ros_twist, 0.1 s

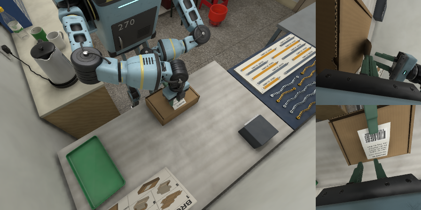R 535 -58 143, 3 0 -100, -2 100 -1, 32. L 448 -29 126, 95 2 -31, 31 1 95, 0. Base. Camera 810 -320 816, -40 24 -88, 56 83 -3

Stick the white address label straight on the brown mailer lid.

right_twist: {linear: {x: -0.037, y: 0.097, z: -0.077}, angular: {x: 0.00, y: 0.00, z: 0.00}}
right_gripper: {position: 0.032}
left_twist: {linear: {x: -0.043, y: 0.002, z: -0.051}, angular: {x: 0.00, y: 0.00, z: 0.00}}
left_gripper: {position: 0.000}
cmd_vel: {linear: {x: 0.000, y: 0.000}, angular: {z: 0.00}}
